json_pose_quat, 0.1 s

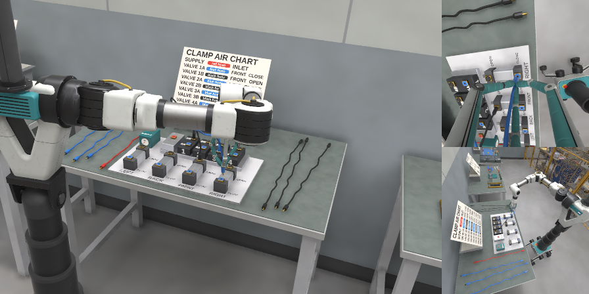R 421 -475 975, 15 5 -99, -67 74 -6, 3, tips 0 -9 199, 6 4 198, -7 5 200. Base. Camera -935 -678 1803, 86 14 -48, 18 -98 5
{"arm": {"position": [0.421, -0.475, 0.975], "rotation": [0.079, -0.363, 0.928, -0.001], "gripper": 0.003, "thumb": [0.000, -0.009, 0.199], "index": [0.006, 0.004, 0.198], "middle": [-0.007, 0.005, 0.200]}, "base": [0.000, 0.000, 0.000]}

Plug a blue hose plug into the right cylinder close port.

{"arm": {"position": [0.423, -0.473, 0.969], "rotation": [0.080, -0.361, 0.929, 0.022], "gripper": 0.000, "thumb": [0.000, -0.001, 0.196], "index": [0.000, 0.000, 0.195], "middle": [0.003, -0.001, 0.195]}}
